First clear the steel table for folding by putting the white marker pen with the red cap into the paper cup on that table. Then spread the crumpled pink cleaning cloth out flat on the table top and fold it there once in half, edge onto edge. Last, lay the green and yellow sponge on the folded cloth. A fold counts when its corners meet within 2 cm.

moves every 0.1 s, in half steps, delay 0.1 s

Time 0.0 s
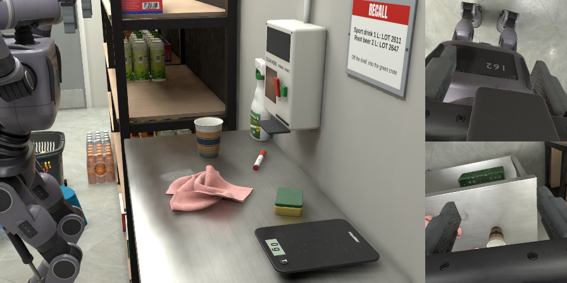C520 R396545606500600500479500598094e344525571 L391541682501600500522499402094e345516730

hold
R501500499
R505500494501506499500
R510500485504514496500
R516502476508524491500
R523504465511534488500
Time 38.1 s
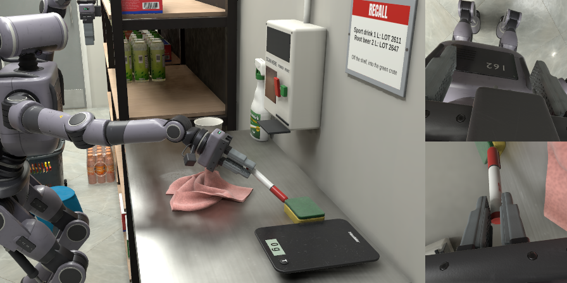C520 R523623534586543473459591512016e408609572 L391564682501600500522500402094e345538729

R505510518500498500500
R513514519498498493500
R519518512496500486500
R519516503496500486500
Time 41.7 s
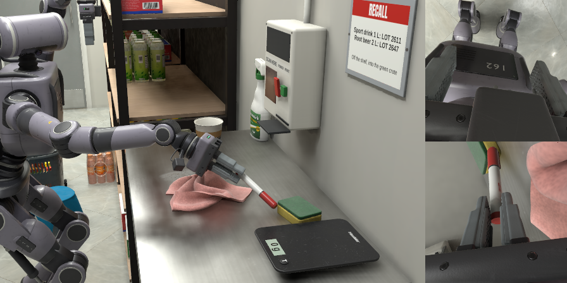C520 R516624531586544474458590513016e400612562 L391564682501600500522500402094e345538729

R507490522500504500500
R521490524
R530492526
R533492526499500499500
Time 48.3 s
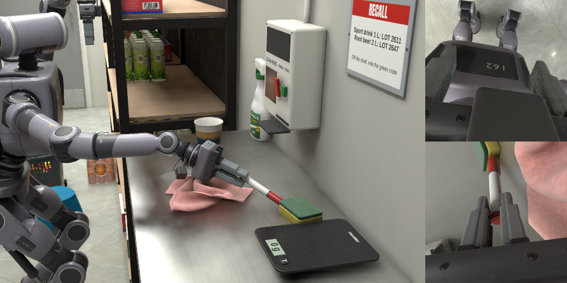C520 R518628532589534469467594510016e399615562 L391564682501600500522499402094e345538730

R456492472505500512500e467490471
R465492485503500508500
R473492503503500505500
R486496507502500504500
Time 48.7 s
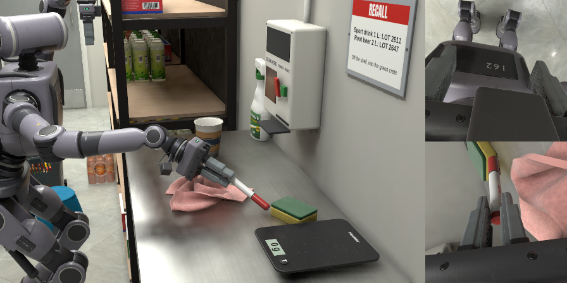C520 R509626528586542470460591513016e392613555 L391564682501600500522499402094e345538730

R496500502
hold
hold
R527502524498500496500
R554506548496498489500
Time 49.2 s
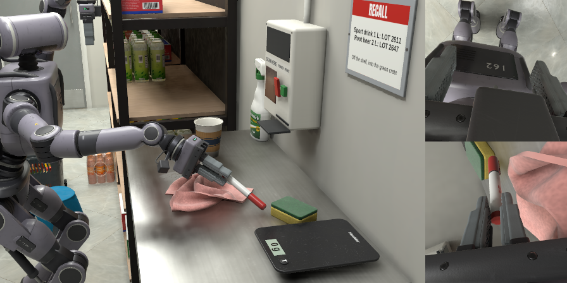C520 R508626528585543471459590514016e390612553 L391564682501600500522499402094e345538730

R566510555496500486500
R564512546495500488500
R558510525496500489500
R548510500496500489500
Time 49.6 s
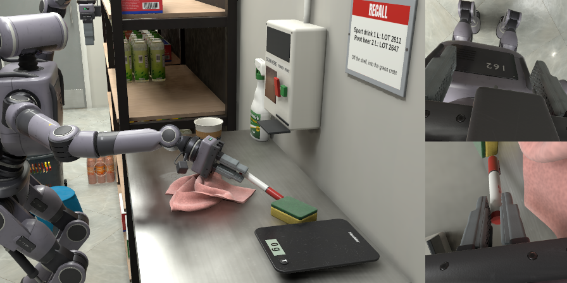C520 R523629539589534470468594511016e404615566 L391564682501600500522500402094e345538730

R530508484496500489500
R516506476497502492500
R500502473
R487496472502502504500
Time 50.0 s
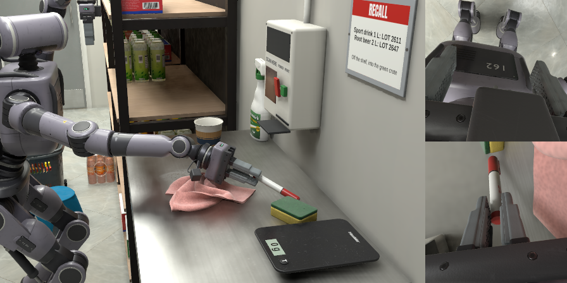C520 R528630536591528469474596509016e409615574 L391564682501600500522500402094e345538730

R476490476505506510500
R467486486505508512500
R456488483504510514500
R453490480504510511500
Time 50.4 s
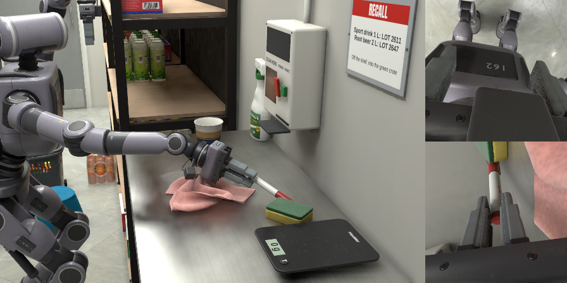C520 R524628532588534466469594512016e405614568 L391564682501600500522499402094e345538730

R455492476503510508500
R459494474503508505500
R472498480501504501500
R488502489
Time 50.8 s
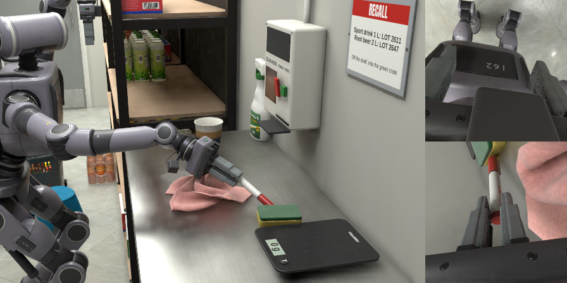C520 R513626527583540461463591517016e397613559 L391564682501600500522499402094e345538730

R510502509499498499500
R531504525498496496500
R551508524497494492500
R556510512495492490500
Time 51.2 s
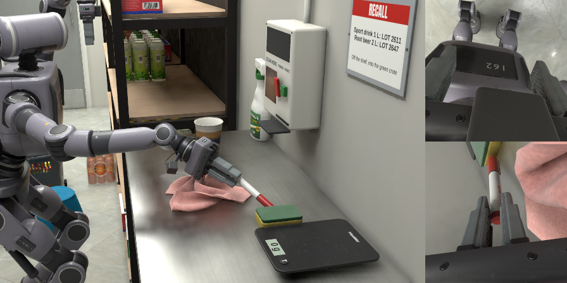C520 R515627528584539462465592516016e398614560 L391564682501600500522499402094e345538730

R534506506
R511500502
hold
R500500500
